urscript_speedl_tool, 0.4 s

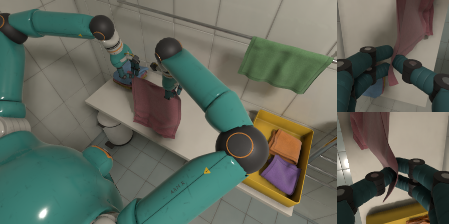R 11 525 495, 7 96 28, 52 -28 81, 0, tips 0 -5 142, 12 6 145, -12 7 145. L -158 524 602, 21 96 20, -51 28 -81, 0, tips 0 7 144, 12 -8 146, -12 -8 145. Base. Camera 1667, -2 79 61, 100 2 0

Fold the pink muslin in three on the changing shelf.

speedl(in_tool([0.004, -0.035, -0.063, -0.06, -0.01, -0.01]), a=5) # right
rq_move(255) # right
set_thumb([0.000, 0.000, 0.000]) # right
set_index([0.000, 0.000, 0.000]) # right
set_middle([0.000, 0.000, 0.000]) # right
speedl(in_tool([0.005, 0.035, -0.063, 0.06, 0.01, 0.00]), a=5) # left
rq_move(255) # left
set_thumb([0.000, 0.000, 0.000]) # left
set_index([0.000, 0.000, 0.000]) # left
set_middle([0.000, 0.000, 0.000]) # left
set_base([0.000, 0.000, 0.000])
